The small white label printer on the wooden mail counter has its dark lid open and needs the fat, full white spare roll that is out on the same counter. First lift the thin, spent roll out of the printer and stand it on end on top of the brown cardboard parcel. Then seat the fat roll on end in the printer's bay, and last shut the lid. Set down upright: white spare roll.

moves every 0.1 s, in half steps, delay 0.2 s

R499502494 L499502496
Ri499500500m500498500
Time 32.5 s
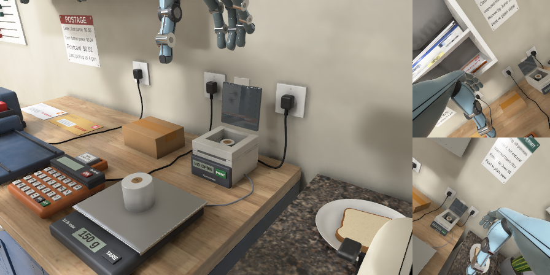C525 R497517369501600499564500577108t516523626i525655627m507655627r489656622l472656603e446497270 L413499450500600501438500422108t516477626i525345627m507345627r489344622l472344603e329471463

Ri497500500m499478502r500488503l500497502
Ri494500500m498444491r499453501l502470515
Ri493500500m500427472r500421478l507429508
Rm502440455r501425450l509413473
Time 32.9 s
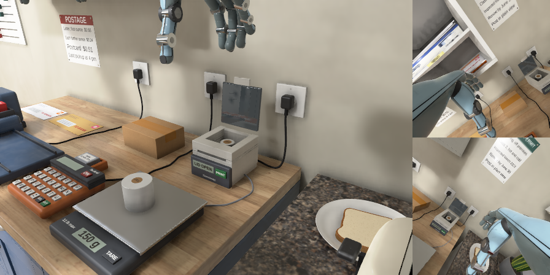C525 R497517370501600499564500577103t516523626i522655627m505629628r488638626l472648609e446497270 L413499450500600500438500422108t516477626i525345627m507345627r489344622l472344603e329471463

Ri497500500r501457452l504440449
Rr502487472l502477457
Rt500500499m500498494r501498495l501497481
Rt500499499r501499497l502500497
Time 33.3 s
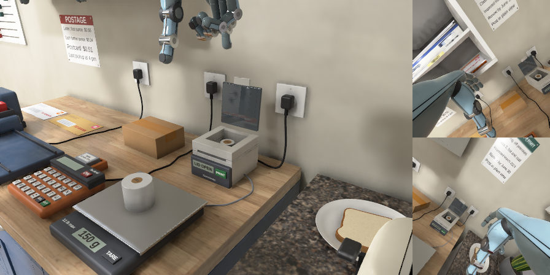C525 R497517370501600499564500577074t516523627i516655627m507570584r489564575l478561571e446497270 L413499450500600500438500422108t516477626i525345627m507345627r489344622l472344603e329471463

Rt500500499l501500497
Rt500497499l501500497
hold
Rl501500497e520490521
Re521500523
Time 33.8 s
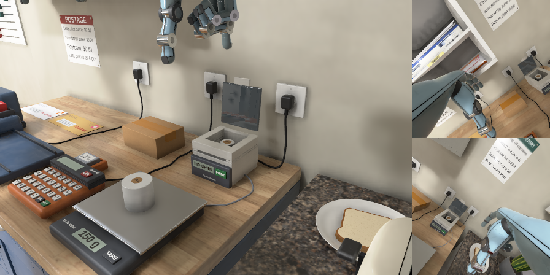C525 R497517370501600499564500577071t516525627i516655627m507569581r491563572l479561565e446497270 L413499450500600500438500422108t516477626i525345627m507345627r489344622l472344603e329471463

R496504499t500504500i500492500e521502525
R496518514502506500500t500507502i500488500e526494532
R498532534504512499500t500511500i500488500e528470534
R499548552504516497500t500509500i500488500e537450543
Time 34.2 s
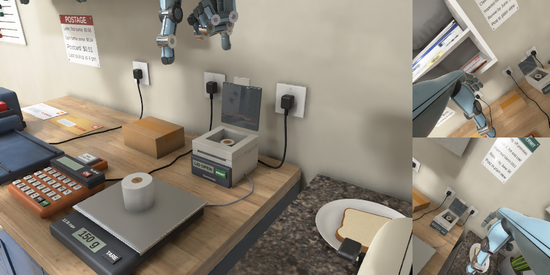C525 R497519371501600500565499576064t517528627i516648627m507569581r491563572l479561563e448502272 L413499450500600500438500422108t516477626i525345627m507345627r489344622l472344603e329471463

R505556559504520497500t500512499i500488500e547466558 Le504512502
R509562560504524497500t500507500i500488500e554508580 Le504512502
R509562568505524495500i500488500
R508564576507524493500i500495500
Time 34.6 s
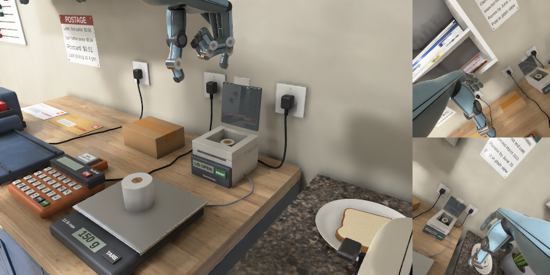C525 R499530385503600502576497565044t516540629i516633627m507569581r491563572l479561563e455499281 L413499450500600501438500422108t516477626i525345627m507345627r489344622l472344603e329472463

R506564581507524493500t500504498i500496500
R503564583505524493500t500508500
R504564581505524493500t499501500i500497500
R504566581505526493500t499504500i500492500m500499496r500500496l501500496
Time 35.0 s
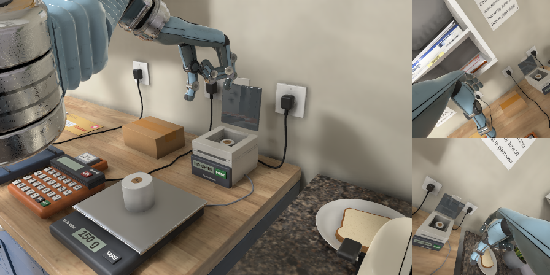C525 R502544403508600504587491549036t517545628i516626627m507569581r491563572l479561563e463516303 L413499450500600501438500422108t516477626i525345627m507345627r489344622l472344603e329472463

R504568581505526493500t499505500i500499500m500499500r500500499l501500499
R504568581503526492500t500505500i500502500r500500501l501500500
R504568579503526492500t500505500
R504566579503524492500t500504500
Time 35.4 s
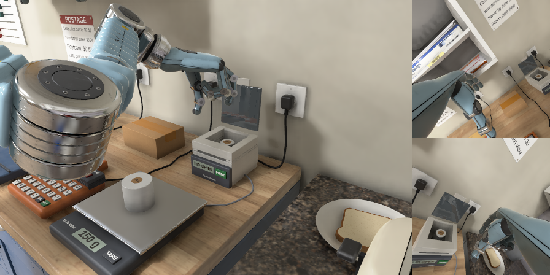C525 R504558421513599504594486531030t516549628i516623627m507569581r491563570l479561562e460531328 L413499450500600501438500422108t516477626i525345627m507345627r489344622l472344603e329472463

R504564577503524492500
R502552563503520492500
R500538544503514494500e466496590
R499522520
